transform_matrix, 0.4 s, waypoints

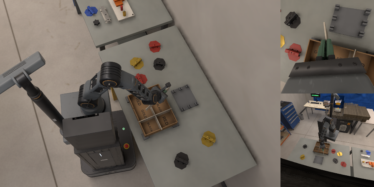R 65 -445 118, 41 -59 -69, -82 -58 0, 3. Base. Camera -542 -162 1613, 38 -8 -92, -18 -98 2
matrix: 0.401 -0.817 0.415 0.065 -0.567 -0.577 -0.588 -0.445 0.720 0.001 -0.694 0.118; gripper: 0.003
base: 0.000 0.000 0.000

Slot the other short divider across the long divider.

matrix: 0.167 -0.972 0.164 0.054 -0.682 -0.234 -0.693 -0.397 0.712 0.004 -0.702 0.114; gripper: 0.000
